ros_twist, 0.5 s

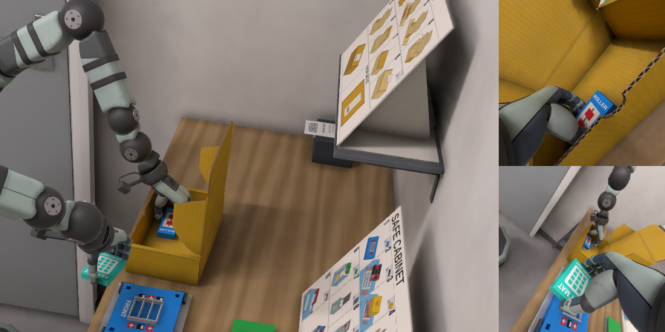R 479 -156 903, 0 0 -100, 20 98 0, 64, tips 13 2 104, 18 79 105, 3 79 105, -11 79 102. L 547 139 797, -1 0 -100, -100 5 1, 35, tips 13 -11 105, 18 -59 105, 4 -58 105, -11 -59 102. Base. Camera 796 -1135 1812, -6 84 -54, 99 14 10

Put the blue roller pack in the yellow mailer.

right_twist: {linear: {x: 0.000, y: 0.000, z: 0.000}, angular: {x: 0.00, y: 0.00, z: 0.00}}
right_gripper: {position: 0.050}
right_thumb: {thumb_x: -0.003, thumb_y: -0.002, thumb_z: 0.002}
right_index: {index_x: 0.003, index_y: 0.002, index_z: 0.002}
right_middle: {middle_x: 0.000, middle_y: 0.000, middle_z: 0.000}
right_ring: {ring_x: 0.000, ring_y: 0.000, ring_z: 0.000}
left_twist: {linear: {x: 0.000, y: 0.000, z: 0.000}, angular: {x: 0.00, y: 0.00, z: 0.00}}
left_gripper: {position: 0.039}
left_thumb: {thumb_x: 0.000, thumb_y: 0.034, thumb_z: 0.004}
left_index: {index_x: 0.002, index_y: -0.021, index_z: 0.004}
left_middle: {middle_x: 0.000, middle_y: -0.017, middle_z: 0.005}
left_ring: {ring_x: 0.000, ring_y: -0.006, ring_z: 0.001}
cmd_vel: {linear: {x: 0.000, y: 0.000}, angular: {z: 0.000}}
